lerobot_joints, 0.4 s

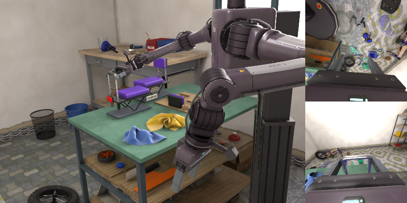R joints 60 62 -80 40 -2 64 -110, 658 -492 253, 70 67 -24, 69 -72 0, 91. L joints 99 126 -108 123 -69 -1 52, 274 463 181, 26 -14 -95, 56 83 3, 74. Torso joints 756. Base. Camera 296 1130 630, 8 -95 -32, -100 -6 -5
{"right_j1.pos": 59.8, "right_j2.pos": 61.6, "right_j3.pos": -80.1, "right_j4.pos": 40.1, "right_j5.pos": -2.3, "right_j6.pos": 64.0, "right_j7.pos": -110.2, "right_grip.pos": 82, "left_j1.pos": 99.2, "left_j2.pos": 125.5, "left_j3.pos": -108.2, "left_j4.pos": 123.0, "left_j5.pos": -69.0, "left_j6.pos": -1.2, "left_j7.pos": 51.9, "left_grip.pos": 67, "t1.pos": 756.4, "forward.pos": 0.0, "left.pos": 0.0, "turn_left.pos": 0.0}

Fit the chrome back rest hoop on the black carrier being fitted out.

{"right_j1.pos": 58.9, "right_j2.pos": 60.6, "right_j3.pos": -79.9, "right_j4.pos": 38.9, "right_j5.pos": -1.7, "right_j6.pos": 64.1, "right_j7.pos": -110.4, "right_grip.pos": 71, "left_j1.pos": 99.2, "left_j2.pos": 125.5, "left_j3.pos": -108.2, "left_j4.pos": 123.0, "left_j5.pos": -69.0, "left_j6.pos": -1.2, "left_j7.pos": 51.9, "left_grip.pos": 67, "t1.pos": 756.4, "forward.pos": 0.0, "left.pos": -0.1, "turn_left.pos": 0.0}
